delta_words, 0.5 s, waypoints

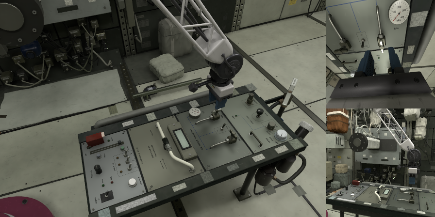R 177 633 639, 0 100 0, -39 0 92, 36. Camera 735, -3 72 69, 100 5 0

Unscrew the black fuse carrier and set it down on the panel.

R left 62 up 22 near 32 cw 12 open 5
